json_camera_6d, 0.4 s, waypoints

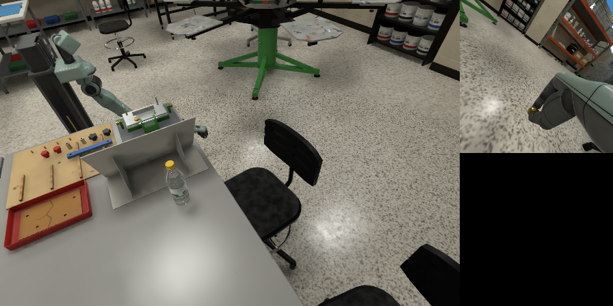R -222 -148 2266, 29 65 70, 94 -31 -11, 0, tips 20 43 149, 22 64 151, 8 54 75, -13 52 68. Base. Camera 1747, -7 -70 -71
{"arm": {"position": [-0.222, -0.148, 2.266], "rotation": [-0.148, -0.696, 0.703, 0.945, -0.310, -0.107], "gripper": 0.000, "thumb": [0.020, 0.043, 0.149], "index": [0.022, 0.064, 0.151], "middle": [0.008, 0.054, 0.075], "ring": [-0.013, 0.052, 0.068]}, "base": [0.000, 0.000, 0.000]}

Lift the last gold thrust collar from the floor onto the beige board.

{"arm": {"position": [-0.225, -0.177, 2.238], "rotation": [-0.148, -0.696, 0.703, 0.945, -0.309, -0.107], "gripper": 0.000, "thumb": [0.021, 0.056, 0.145], "index": [0.024, 0.052, 0.147], "middle": [0.008, 0.054, 0.075], "ring": [-0.013, 0.052, 0.068]}, "base": [0.000, 0.000, 0.000]}
